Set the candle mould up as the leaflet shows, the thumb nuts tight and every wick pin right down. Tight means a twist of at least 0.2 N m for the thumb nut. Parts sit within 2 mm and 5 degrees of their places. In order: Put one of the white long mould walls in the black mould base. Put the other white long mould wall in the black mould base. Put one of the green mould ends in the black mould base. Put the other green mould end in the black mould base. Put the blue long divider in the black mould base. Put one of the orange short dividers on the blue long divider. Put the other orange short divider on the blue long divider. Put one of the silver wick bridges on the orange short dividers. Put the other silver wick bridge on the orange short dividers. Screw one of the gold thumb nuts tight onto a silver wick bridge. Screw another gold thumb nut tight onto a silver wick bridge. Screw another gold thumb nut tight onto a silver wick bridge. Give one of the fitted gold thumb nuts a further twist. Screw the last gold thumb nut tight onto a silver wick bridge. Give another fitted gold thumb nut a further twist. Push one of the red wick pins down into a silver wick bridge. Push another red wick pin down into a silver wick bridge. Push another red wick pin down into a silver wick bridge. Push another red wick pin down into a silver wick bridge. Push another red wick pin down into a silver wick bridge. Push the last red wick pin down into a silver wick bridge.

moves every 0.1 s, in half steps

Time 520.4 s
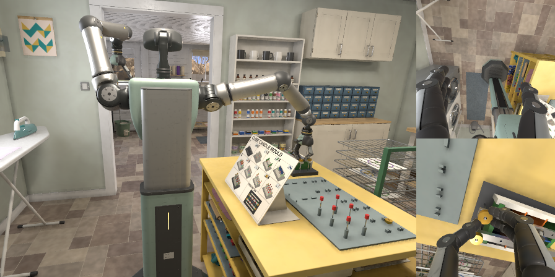C516 R644622598498600503445496583015t500483644i523514646m500516646r477593637e587509557 L366517638500600501597500523126t500576645i523426647m500426647r477426647e359456559

R495498491498524501500t500508497i500494498m500493498
Rt500509497
Rr500497501
R493498492500506500500t500510496i500492497m500492497r500497502
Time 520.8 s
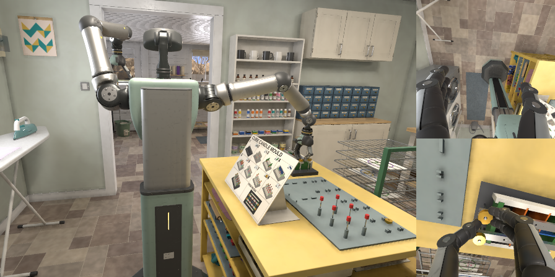C516 R644622598498600503449497586014t500484644i523514646m500516646r477587641e587510556 L365517638500600501597500523126t500576645i523426647m500426647r477426647e359456559

R494498489500542500500t500511496i500491497m500491497r500496502
R496498489500574500500t500511495r500495503
R494498489500556500500i500491496r500497501
R494496494500522500500r500497501
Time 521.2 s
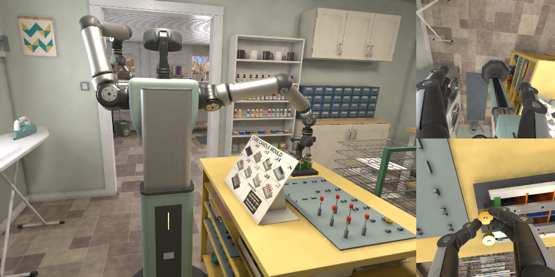C516 R644622597499600503484497599014t500484644i523514646m500516646r477583643e587512553 L366517638500600501597500523126t500576645i523426647m500426647r477426647e359456559

Rr500498501
Rr500496502
R494498494498506501500
R493498492498542501500
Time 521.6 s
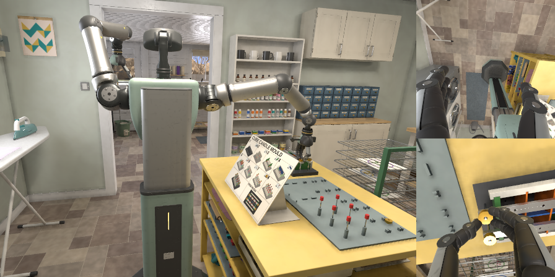C516 R644622597499600502490498599014t500484644i523514645m500516646r477579645e587512553 L365517638500600501597500523126t500576645i523426647m500426647r477426647e359456559

R492498490500574500500
R493498492500558500500
R496498495500524500500t500509497i500495498r500499500
Rt500510496i500495498m500488496
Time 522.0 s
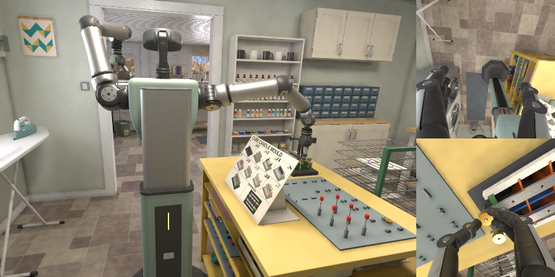C516 R643622596500600502523498597016t500484644i523512645m500517647r477578645e587515551 L365517638500600501597500523126t500576645i523426647m500426647r477426647e359456559

Rt500511496i500494498m500487496r500499500
R499498496500508500500
R498500494500544500500
R495500493500574500500
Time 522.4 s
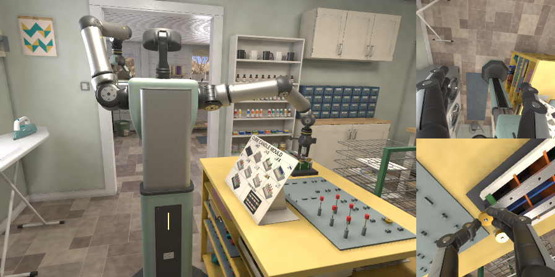C516 R643622596500600502542498591017t500483644i523510645m500518647r477577645e588515551 L365517638500600501597500523126t500576645i523426647m500426647r477426647e359456559

R497500492502556499500
R498500494502524499500t500512495i500497498m500487495
hold
hold
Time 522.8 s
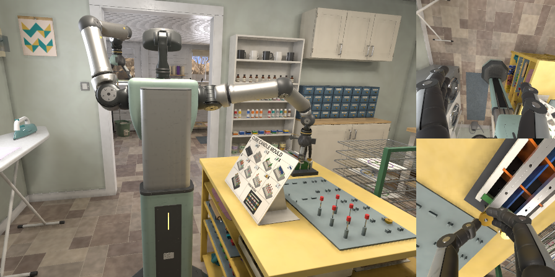C516 R643622596500600502557498582017t500483645i523510644m500518647r477577645e588517548 L365517638500600501597500523126t500576645i523426647m500426647r477426647e359456559

R498500494500544500500
R497500492500580500500
R498500494500562500500
hold
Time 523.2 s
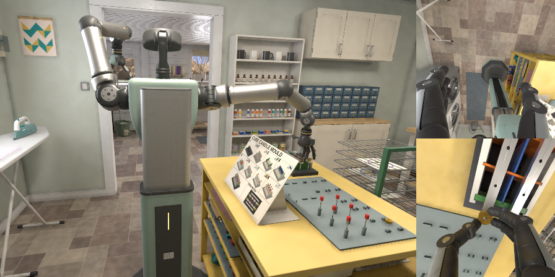C516 R643622595501600501583498555015t500483644i523512645m500516646r477577645e588519547 L365517638500600501597500523126t500576645i523426647m500426647r477426647e360456559

R497500499501506502500
Ri500493498m500490497
hold
R495500498500508500500
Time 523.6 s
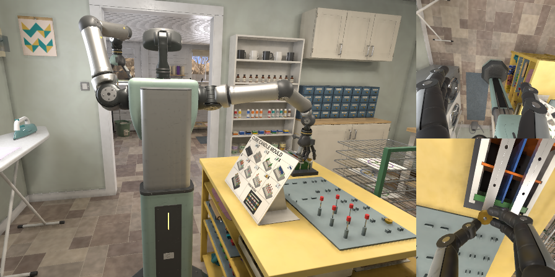C516 R643622595500600501584499554015t500483644i523512645m500515646r477577645e588520547 L365517638500600501597500523126t500576645i523426647m500426647r477426647e360456559

R495500498500544500500
R492500496500574500500
R493500498500558500500
R497500499499524498500
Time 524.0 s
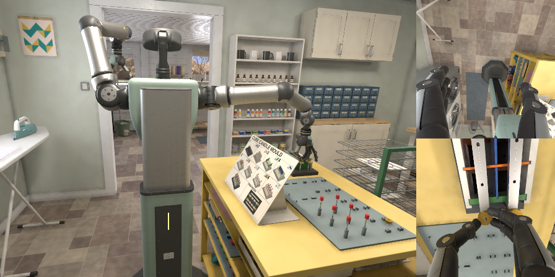C516 R642622595500600501598499520015t500483644i523511645m500516647r477577645e588522546 L365517638500600501597500523126t500576645i523426647m500426647r477426647e359456559

hold
hold
R499500496502498499500t500509497i500496498m500493497
Rt500503499i500499499m500497499
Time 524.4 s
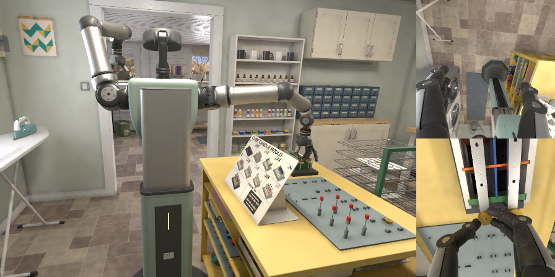C516 R642622595501600501598499520016t500482645i523511645m500516646r477577645e588522546 L365517638500600501597500523126t500576645i523426647m500426647r477426647e359456559

R499500498500498500500t500499500i500501500m500501500
R497500499500490500500
R500498500500454500500i500501500m500501500
R503498501500418500500t500500499i500502500m500501500
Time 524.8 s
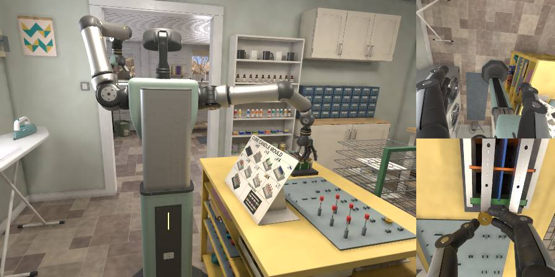C516 R643621595501600501590499543020t500480645i523513645m500518647r477577645e588521546 L365517638500600501597500523126t500576645i523426647m500426647r477426647e360456559

R503498501500400500500t500498500i500503500m500503500
R503498501502396499500t500494500i500509501m500507500r500508496
R501498502502396499500t500492499i500510501m500508499r500516491e504496545
R501500502500398500500t500494500i500509501m500505500r500517491
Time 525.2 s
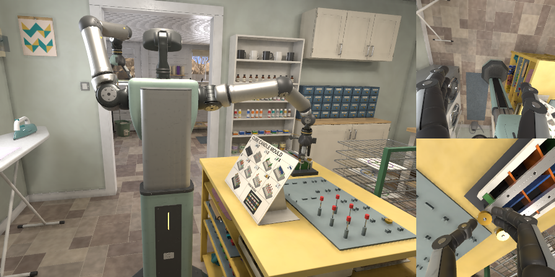C516 R643621596500600502535498593032t500474645i523521646m500524646r477587640e588516550 L365517638500600501597500523126t500576645i523426647m500426647r477426647e360456559

R499500503500398500500t500498500r500516490
R497500503500396500500r500511492
R495500504500398500500r500507494
R494500502502398499500
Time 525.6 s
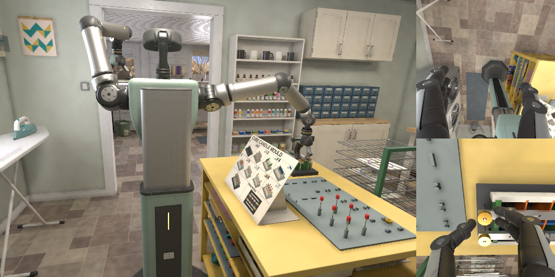C516 R643621598498600502460497592034t500473645i523524646m500525647r477600631e587511555 L365517638500600501597500523126t500576645i523426647m500426647r477426647e360456559

R492500501502396499500
R492500501500402500500r500503497
R496500499500440500500
Ri500501500
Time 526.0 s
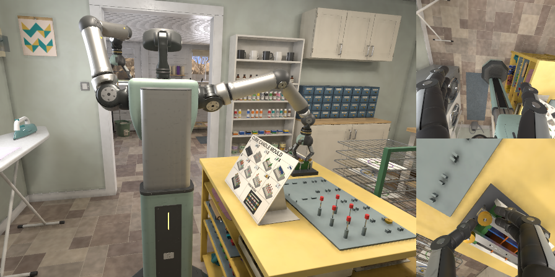C516 R643622599497600502417497556034t500473645i523524646m500525647r477600631e586507560 L365517638500600501597500523126t500576645i523426647m500426647r477426647e360456559

hold
hold
Rt500503500i500497500m500496500r500503498
R499500496t500507500i500493500m500493500
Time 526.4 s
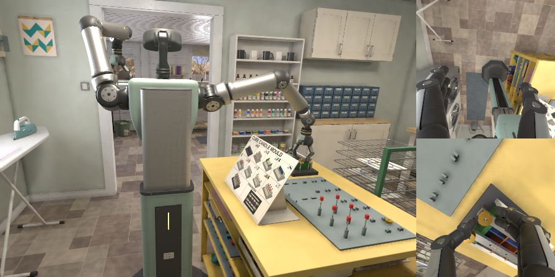C516 R643622598497600502417497556032t500474645i523524646m500524647r477601631e586507560 L365517638500600501597500523126t500576645i523426647m500426647r477426647e360456559

Rt500510500i500490500m500490500
Rt500501500i500500501m500499500
Rt500506498i500497499m500495498r500498501
Rt500509497i500494498m500492497r500494505
Rt500512496i500491497m500490497r500494505
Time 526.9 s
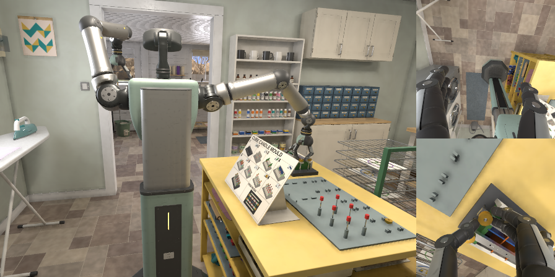C516 R643622598497600502417497556019t500481644i523517646m500518646r477600631e586507560 L365517638500600501597500523126t500576645i523426647m500426647r477426647e360456559

R499498496502506499500t500507498i500495499m500493499r500494505
R500498494502542499500m500493498r500494505
R500498494499574498500t500507497i500497499m500491497r500493505
R500498494498556501500t500507498r500493504
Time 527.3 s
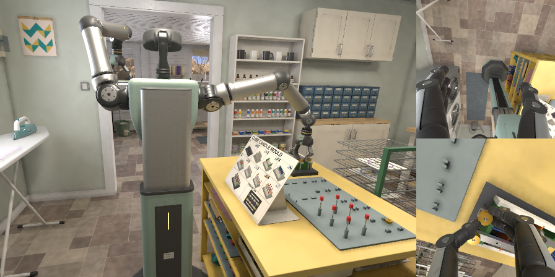C516 R644622598498600503437497577016t500483644i523514645m500517646r477593637e586509557 L365517638500600501597500523126t500576645i523426647m500426647r477426647e360456559

R495498493498522501500t500508497i500496499m500491497r500493504
Rt500510496i500495498m500492497r500493504
R494498494t500510496i500494498m500491497r500493504
R494498494500506500500r500493504
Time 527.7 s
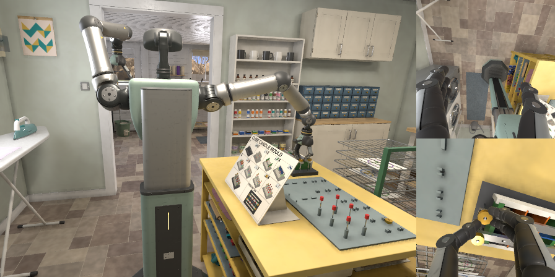C516 R644622598498600502445497583014t500484644i523514645m500515646r477585642e587510557 L365517638500600501597500523126t500576645i523426647m500426647r477426647e360456559

R497498491500542500500r500493503
R498498488500574500500t500510496
R496498489500558500500
hold
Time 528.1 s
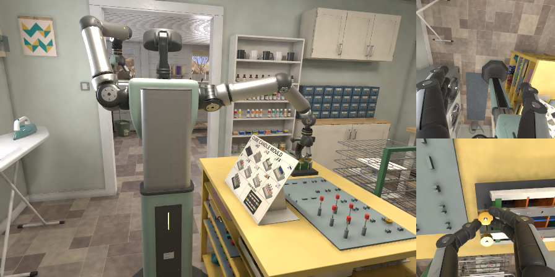C516 R644622597499600503478497597015t500484644i523514645m500516646r477578645e587512554 L365517638500600501597500523126t500576645i523426647m500426647r477426647e360456559

hold
hold
R495498493500544500500
R494498489500580500500
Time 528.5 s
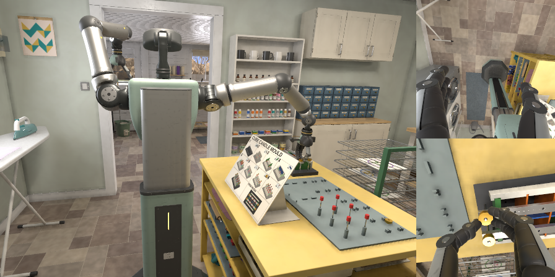C516 R644622597500600502491497600015t500484644i523513645m500517646r477578645e587512553 L365517638500600501597500523126t500576645i523426647m500426647r477426647e360456559

R495498491500560500500
R494500494501522502500m500488496
hold
hold
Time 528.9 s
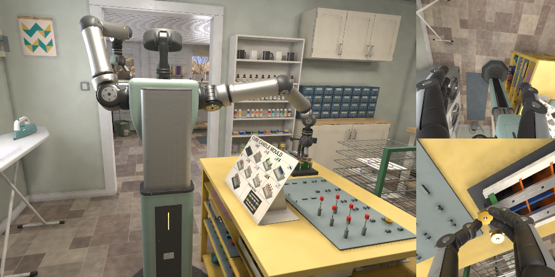C516 R644622596500600503518497598013t500485643i523514645m500515646r477578645e587514551 L366517638500600501597500523126t500576645i523426647m500426647r477426647e360456559

R492498495498542501500
R493498492498578501500
R492498495500560500500
Rt500509497i500491497m500494498
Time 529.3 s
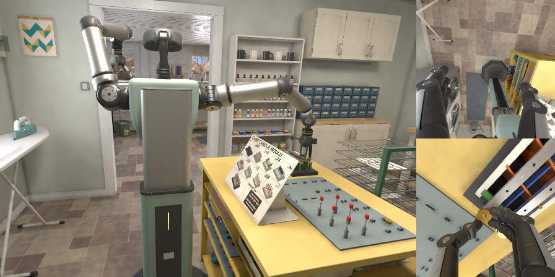C516 R644622595501600502552498585008t500485643i523515646m500511645r477578645e588516549 L366517638500600501597500523126t500576645i523426647m500426647r477426647e360456559

R491498499501504502500t500510496m500493498
hold
hold
Rm500494498
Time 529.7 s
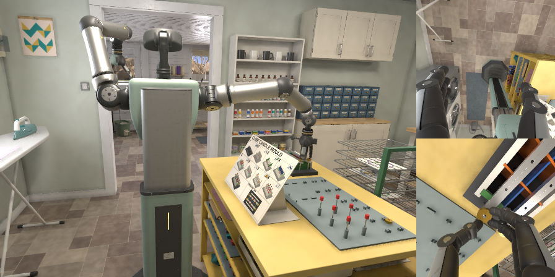C516 R644622595500600502554498584007t500486643i523515646m500511645r477578645e588516549 L366517638500600501597500523126t500576645i523426647m500426647r477426647e360456559

Rt500504498i500495498m500499499r500507497
Rt500494501i500503500m500508501r500514493
Rt500488502i500509501m500513502r500518489
Rt500487502i500509501m500514502
Rt500488501i500508501m500510501r500513491
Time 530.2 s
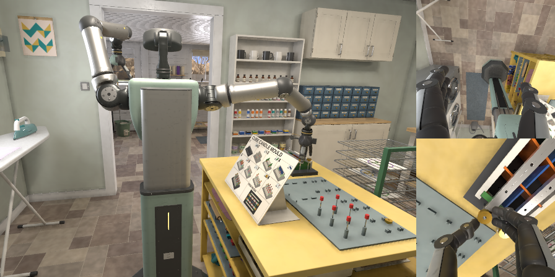C516 R643621596500600502554498584025t500478645i523522646m500521647r477593636e588516550 L365517638500600501597500523126t500576645i523426647m500426647r477426647e360456559

Rt500494500i500504500m500504500r500509493
R499502496t500498500i500501500r500506496
hold
Rt500501500r500501499
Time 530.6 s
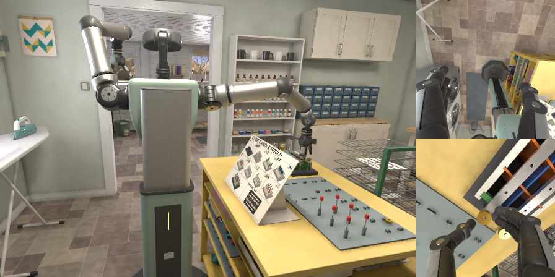C516 R644622596500600502553498585035t500472645i523525647m500525647r477602629e588517550 L365517638500600501597500523126t500576645i523426647m500426647r477426647e360456559

R497494497
R497476497
R497458497e502502518
R497454497
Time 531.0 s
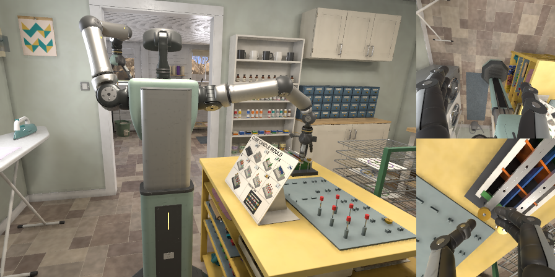C516 R644617596500600502553498585034t500473645i523525647m500525647r477602629e587515548 L365517638500600501597500523126t500576645i523426647m500426647r477426647e360456559

R497462497
R496478495
hold
hold
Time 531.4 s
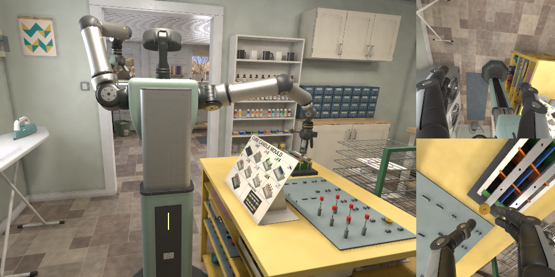C516 R643612595500600502553498585034t500473645i523525647m500525647r477602629e587513547 L365517638500600501597500523126t500576645i523426647m500426647r477426647e359456559

hold
hold
hold
B496500500
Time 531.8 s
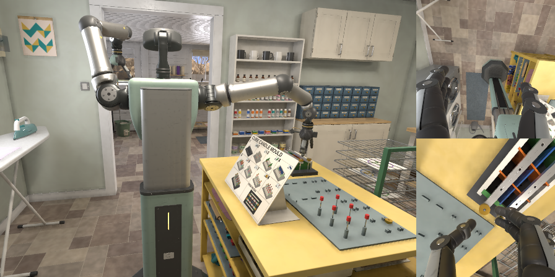C516 R643612596500600502553498585034t500473645i523525647m500525647r477602629e587513548 L365517638500600501597500523126t500576645i523426647m500426647r477426647e359456559

B488500500
B479501500
B470501500
B462501500
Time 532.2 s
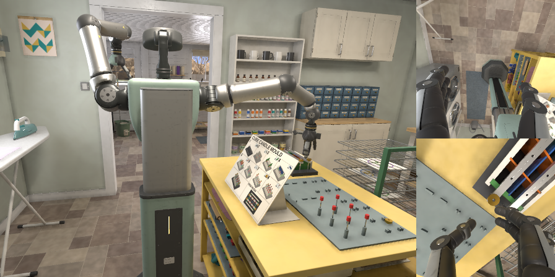C516 R646612586500600502553499585034t500473645i523525647m500525647r477602629e588513539 L367517628500600500597500523126t500576645i523426647m500426647r477426647e361456550

B455501500
B448502500
B443502500
B440502500
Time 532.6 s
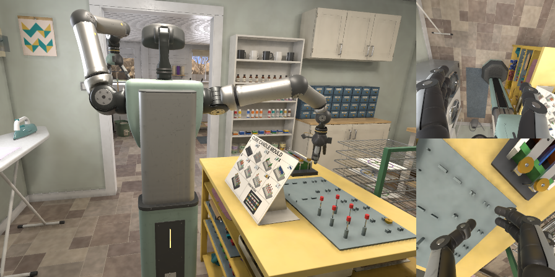C516 R650612563500600502553498585034t500473645i523525647m500525647r477602629e593513518 L372517605500600501597500523126t500576645i523426647m500426647r477426647e365456529

B434502500
B432502500
B431502499
B430502499
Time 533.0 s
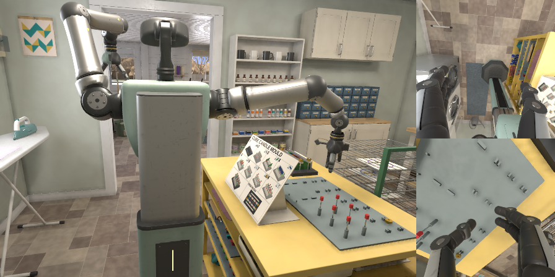C516 R657612533500600502554498584034t500473645i523525647m500525647r477602629e599513490 L379516576500600501597500523126t500576645i523426647m500426647r477426647e371456502

B427501501
B430501501
B434502500
B438503499
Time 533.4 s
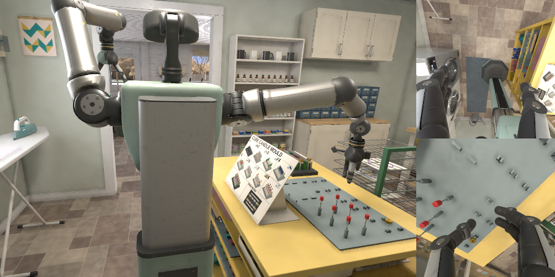C516 R663611505500600502553498585034t500473645i523525647m500525647r477602629e605512460 L385517547500600501597500523126t500576645i523426647m500426647r477426647e377457474

B443503499
B450502500
B454501500
B462501500
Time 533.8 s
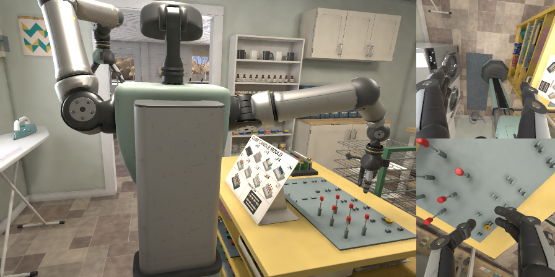C516 R668612483500600502553498585034t500473645i523525647m500525647r477602629e610513438 L390517526500600501597500523126t500576645i523426647m500426647r477426647e382457451

B470501500
B478501500
B487500500
hold
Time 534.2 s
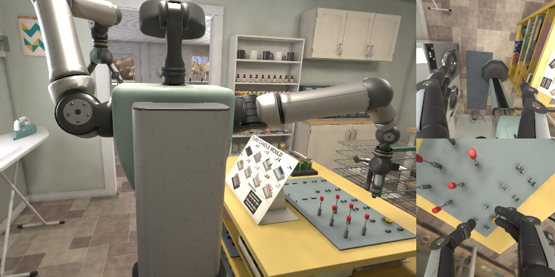C516 R669611475500600502553498585034t500473645i523525647m500525647r477602629e612512427 L391517517500600501597499523126t500576645i523426647m500426647r477426647e384457441

hold
hold
hold
hold
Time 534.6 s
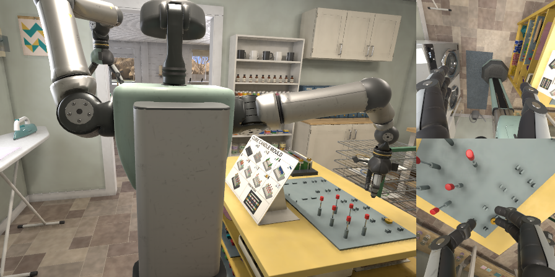C516 R669612477500600502553498585034t500473645i523525647m500525647r477602629e612513427 L391517519500600500597500523126t500576645i523426647m500426647r477426647e384457441

hold
hold
hold
R494502500
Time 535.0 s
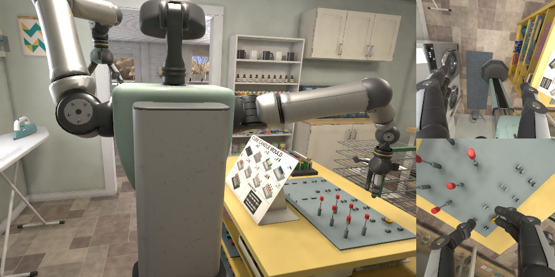C516 R669612476500600502553498585034t500473645i523525647m500525647r477602629e612513427 L391517518500600501597500523126t500576645i523426647m500426647r477426647e384457441

hold
R496500495500496500500 L498502494
R500502494500482500500
R504508494500466500500
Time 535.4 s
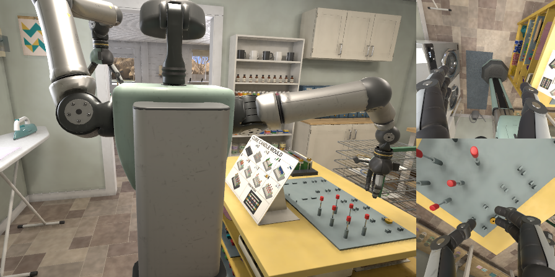C516 R670612476500600502545498589034t500473645i523525647m500525647r477602629e612512428 L391517518500600501597500523126t500576645i523426647m500426647r477426647e384457441

R509514497500446500500
R516518496500432500500
R518520496499420498500
R519520493499414498500
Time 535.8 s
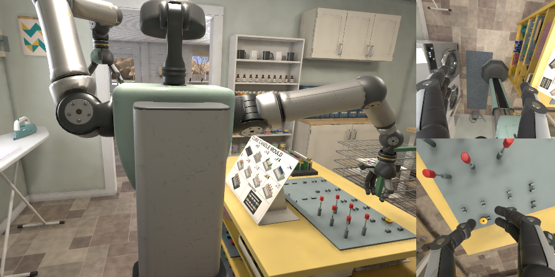C516 R674616476500600502493498600034t500473645i523525647m500525647r477602629e612511433 L391517518500600501597500523126t500576645i523426647m500426647r477426647e384457441

R519518493500414500500
R519518493500416500500
R517520494499414498500
R517520494499414498500
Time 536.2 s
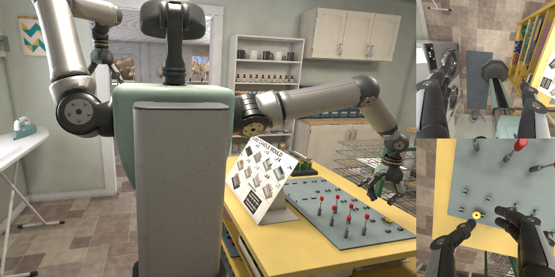C516 R679620475499600501435499576034t500473645i523525647m500525647r477602629e612511441 L391517518500600501597500523126t500576645i523426647m500426647r477426647e384457441

R518520496500414500500
R519518495502414499500
R519518493502416499500
R517518494501420497500
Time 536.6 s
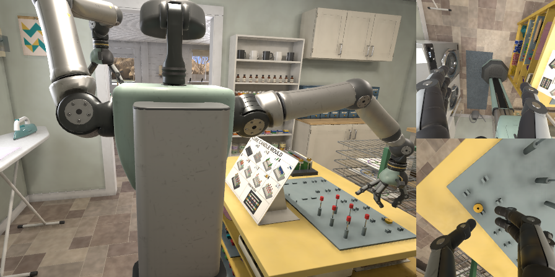C516 R685624475498600501403498522034t500473645i523525647m500525647r477602629e613514449 L391517518500600501597500523126t500576645i523426647m500426647r477426647e384457441

R512514493499434498500
R507512495500448500500
R503512497502464499500
R499514496502478499500
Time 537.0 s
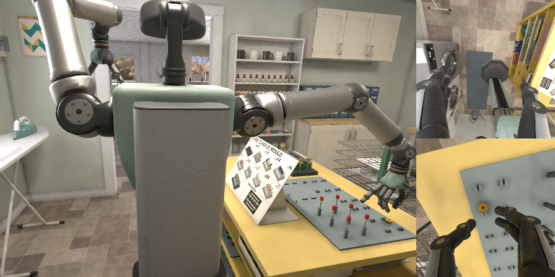C516 R687627475498600501401498487034t500473645i523525647m500525647r477602629e613517453 L391517518500600501597500523126t500576645i523426647m500426647r477426647e384457441

R498508494
hold
hold
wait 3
R494500494500500500500
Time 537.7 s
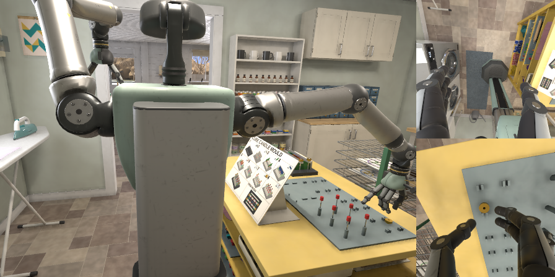C516 R688628475499600501401499485034t500473645i523525647m500525647r477602629e613518453 L391517518500600501597500523126t500576645i523426647m500426647r477426647e384457441

R494502494
R494502494
hold
hold
R495520493500502500500
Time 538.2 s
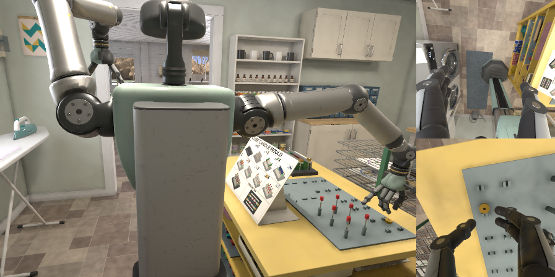C516 R688628475498600501401499484034t500473645i523525647m500525647r477602629e613518453 L391517518500600501597500523126t500576645i523426647m500426647r477426647e384457441

R495540493
R492548496
R489544498502502499500
R482534498
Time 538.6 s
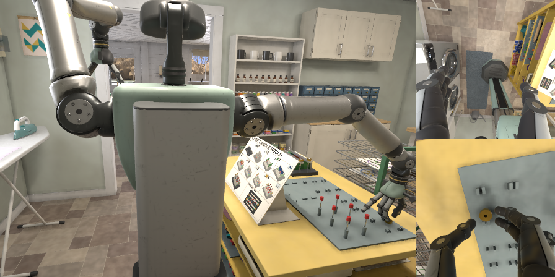C516 R689638474498600501401498485034t500473645i523525647m500525647r477602629e614527455 L391517518500600501597500523126t500576645i523426647m500426647r477426647e384457441

R480518499502502499500
R480502499
hold
R480494497
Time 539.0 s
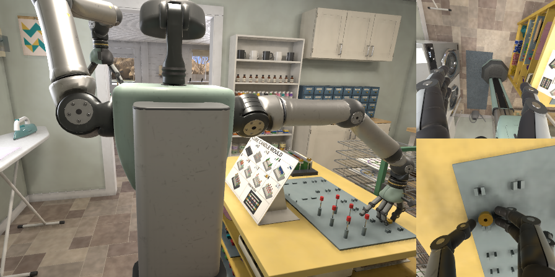C516 R689642475498600501401498485034t500473645i523525647m500525647r477602629e614530455 L391517518500600501597500523126t500576645i523426647m500426647r477426647e384457441

Ri500501500
hold
Rt500501500i500498500m500498500
Rt500505500i500495500m500494500
Rt500508500i500491500m500491500
Rt500512500i500489500m500488500
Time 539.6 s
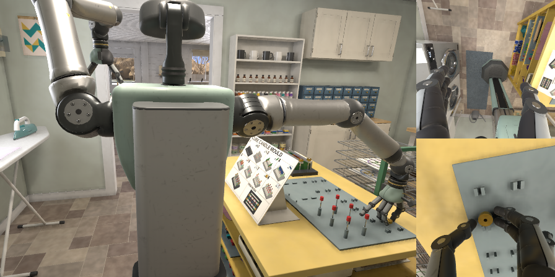C516 R689642475498600501401498485029t500475645i523522647m500522647r477602629e614530455 L391517518500600501597500523126t500576645i523426647m500426647r477426647e384457441

Rt500503499i500498499m500497499
Rt500507498i500495499m500492498r500496504
Rt500511496i500492497m500488496r500494505
Rr500494505
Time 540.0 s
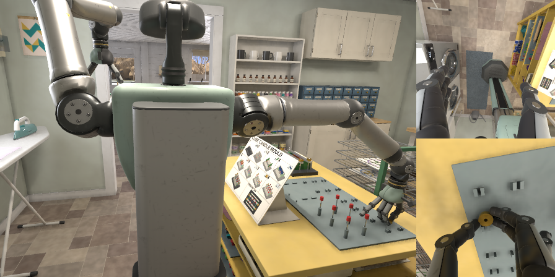C516 R688642475498600501401498485018t500482644i523515646m500518647r477600631e614530455 L391517518500600501597500523126t500576645i523426647m500426647r477426647e384457441

R482490498r500494505
R486480497t500508497m500489497r500494505
R489466493499502498500t500506498i500496499m500491498r500493505
R488452491t500505499i500497499m500492498r500493505
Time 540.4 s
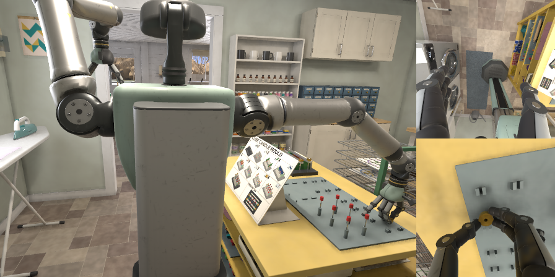C516 R689639475498600501401498485017t500483644i523514646m500517647r477593637e614528455 L391517518500600501597500523126t500576645i523426647m500426647r477426647e384457441

R488440491
R491426493500502500500r500496503
R492416495t500506498
R494418494r500499501
